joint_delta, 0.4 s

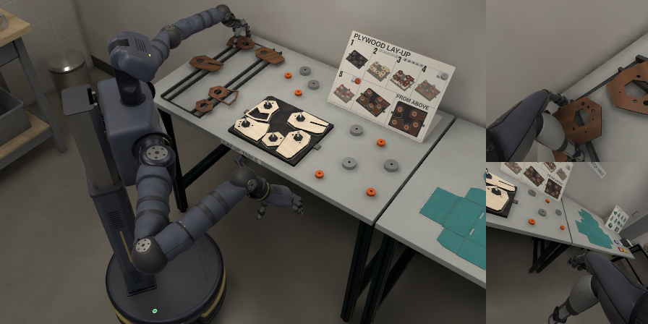R joints 82 107 -68 131 -95 66 -153, 381 -419 155, 0 0 -100, 100 0 0, 96, tips 15 -12 123, 21 106 124, 4 106 125, -13 107 122, -28 104 102. L joints 82 58 -89 31 85 -47 11, 619 704 26, 1 1 -100, -81 -58 -1, 96, tips 15 9 124, 24 -102 125, 6 -102 125, -10 -40 66, -21 -39 60. Torso joints 626. Base. Camera 39 -1302 1351, 18 67 -72, 95 -31 -4

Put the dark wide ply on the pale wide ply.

Rt500500500 L499503499506498502505493t500495500i500504500m500505500r500500499l499500499 B500500500
